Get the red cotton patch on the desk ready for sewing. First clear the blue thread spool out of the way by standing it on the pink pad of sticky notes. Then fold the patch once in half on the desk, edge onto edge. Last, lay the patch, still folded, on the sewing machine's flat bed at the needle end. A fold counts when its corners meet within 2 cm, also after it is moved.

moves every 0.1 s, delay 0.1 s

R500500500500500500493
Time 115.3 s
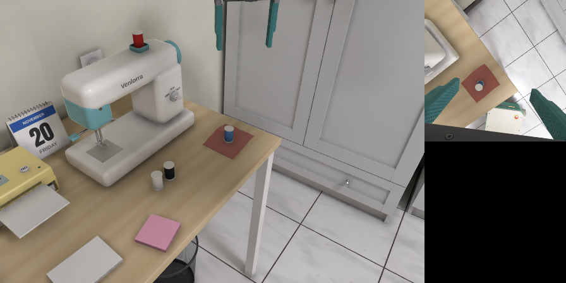C538 R524592474500600500599500515128e617530450

R499505497500497500500
R496512491500493500486
R493522485500488500500
R491531479500483500484
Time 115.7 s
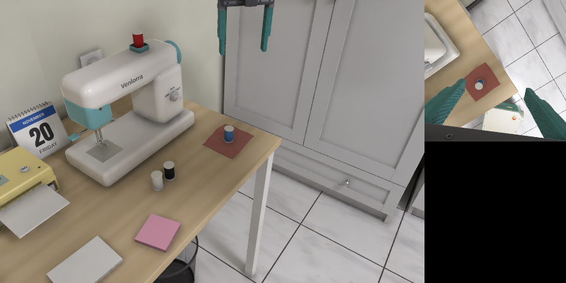C538 R522597471500600500597500525107e616533450

R490538477500479500500
R490541477500478500487
R491541479500478500500
R491542481500479500486
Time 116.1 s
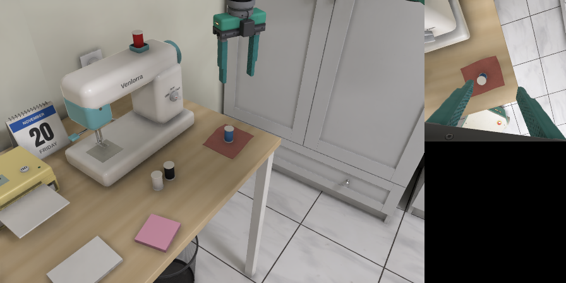C538 R518614461500600500584500554078e614541450

R492543483500480500500
R493543485500480500494e495526498
R496537488500483501500
R497528491500487501500
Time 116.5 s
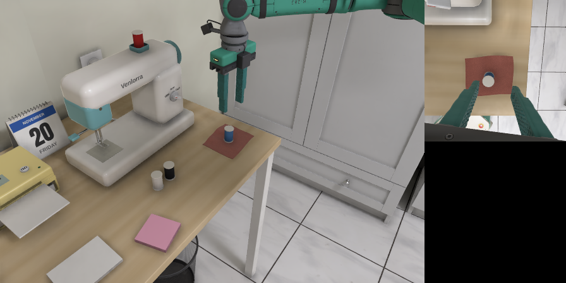C538 R515632455500600500565500576058e612552449

R498516496500493500500
R498506498500497500500
R500501500
hold
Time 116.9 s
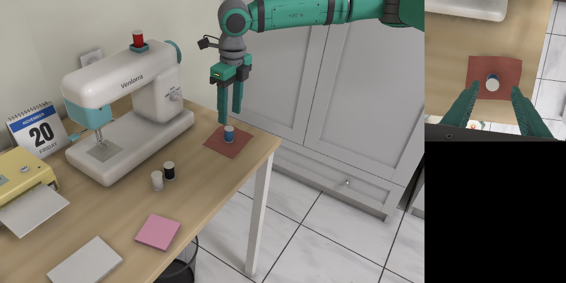C538 R515636454500600500560500580058e611553449

hold
R500506499
R500515496500500500495
R500524495
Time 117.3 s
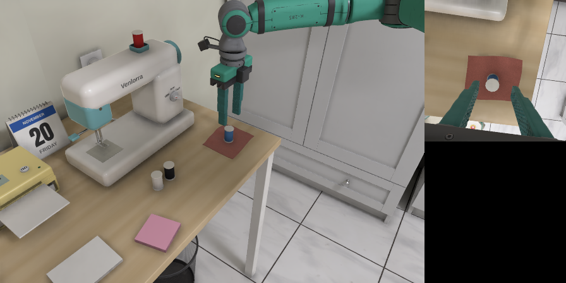C538 R515641453500600500560500580053e611555449

R500529497500500500495
R500530499
R500526500
R500518499e499513497
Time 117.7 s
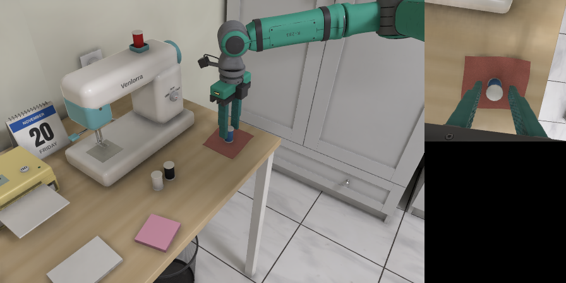C538 R515653452500600500560500580048e610561448

hold
hold
R500499501500500500467
hold
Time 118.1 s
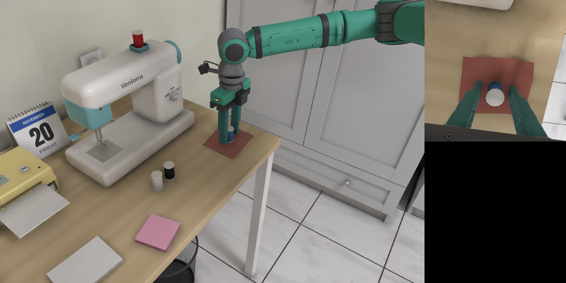C538 R515653452500600500560500580029e610563447

R500500500
hold
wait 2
R500489500
R499477498
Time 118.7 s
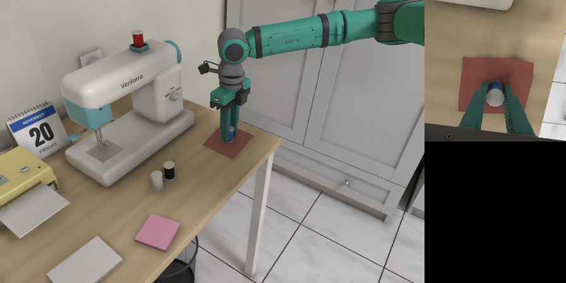C538 R515653452500600500560500580027e610562448

R495467491
R490465480
R484475468e485493504
R479488459
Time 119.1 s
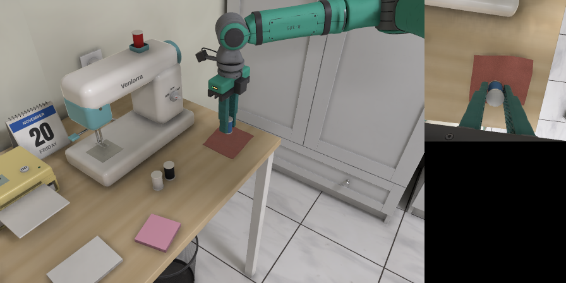C538 R512640446500600501560500580027e607556450

R477497454
R477499453
R477500453
R476500454e465511499
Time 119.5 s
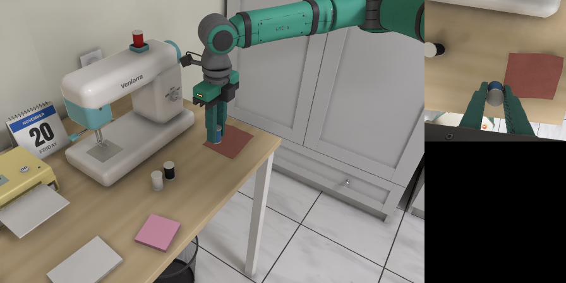C538 R502638427500600500560500580027e594558450

R476500454
R477500454
R477500454
R477500454e459510492
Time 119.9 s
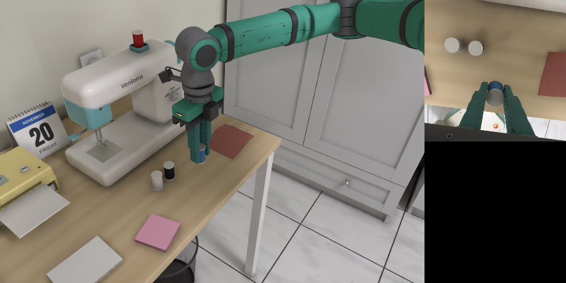C538 R493638407500600500560500580027e577561449

R476500454e458511490
R477500454e457509488
R477500454e456507486
R477501454e456507483
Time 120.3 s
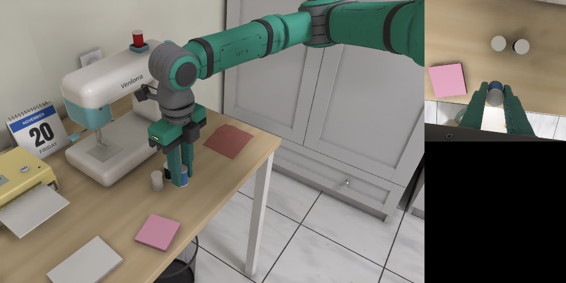C538 R482638385500600500560500580027e558565443

R477504455e458508481
R480508459e463510480
R487515473
R494519488
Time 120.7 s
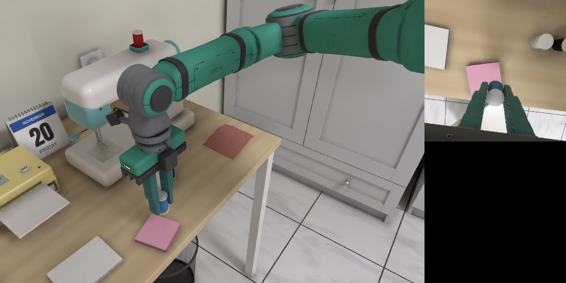C538 R474641369501600500560499580027e542569435

R498513497
hold
R500500500
hold
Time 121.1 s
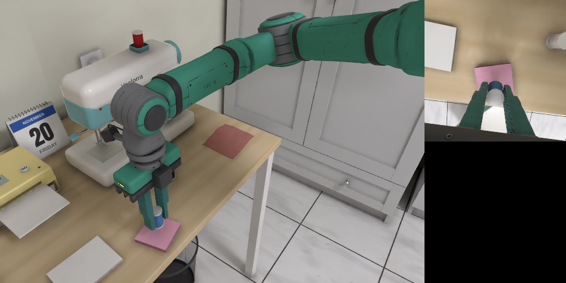C538 R473645367500600500560500580027e542571435

R500501500
R500506500
R500511500
R500514500
R500513500
